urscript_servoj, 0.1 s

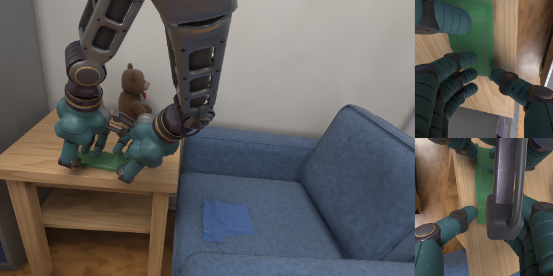R joints -22 91 21 76 -1 39 -56, 375 462 650, -51 41 -76, 15 91 39, 26, tips 0 -29 232, 37 26 235, 0 26 234, -37 26 235. L joints -4 65 -45 140 7 -16 57, 231 491 642, -22 33 -92, -18 -94 -30, 25, tips 0 28 232, 37 -26 235, 0 -26 235, -37 -26 234. Torso joints 52. Camera 517 -210 1128, 12 87 -47, 99 -5 15
servoj([-0.3798, 1.5804, 0.3596, 1.3182, -0.0127, 0.6780, -0.9702]) # right
rq_move(222) # right
set_thumb([0.000, -0.029, 0.232]) # right
set_index([0.037, 0.026, 0.235]) # right
set_middle([0.000, 0.026, 0.234]) # right
set_ring([-0.037, 0.026, 0.235]) # right
servoj([-0.0629, 1.1315, -0.7893, 2.4381, 0.1263, -0.2878, 1.0022]) # left
rq_move(223) # left
set_thumb([0.000, 0.028, 0.232]) # left
set_index([0.037, -0.026, 0.235]) # left
set_middle([0.000, -0.026, 0.235]) # left
set_ring([-0.037, -0.026, 0.234]) # left
set_torso([0.052])

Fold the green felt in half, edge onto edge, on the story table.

servoj([-0.3670, 1.5646, 0.3574, 1.3489, -0.0161, 0.6710, -0.9746]) # right
set_middle([0.000, 0.025, 0.235]) # right
set_ring([-0.037, 0.025, 0.235]) # right
servoj([-0.0807, 1.1333, -0.7810, 2.4544, 0.1404, -0.2923, 1.0088]) # left
rq_move(222) # left
set_thumb([0.000, 0.028, 0.231]) # left
set_ring([-0.037, -0.025, 0.235]) # left
